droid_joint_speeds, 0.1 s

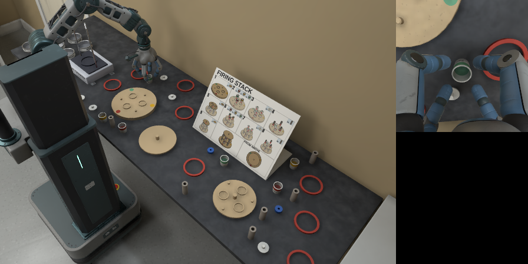R joints 63 46 44 94 0 42 -56, 2 -552 816, 0 0 -100, 61 -79 0, 56, tips 0 -37 158, 37 0 157, 0 37 157, -37 0 158. Torso joints 593. Base. Camera -1166 253 1907, 47 -48 -74, -71 -71 0

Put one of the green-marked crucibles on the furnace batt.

[0.00, -0.01, 0.14, 0.00, 0.00, -0.14, 0.01, 0.65, 0.000, 0.000, 0.000, 0.000, 0.000, 0.000, 0.000, 0.000, 0.000, 0.000, 0.000, 0.000, 0.000, 0.000, 0.000, 0.00]
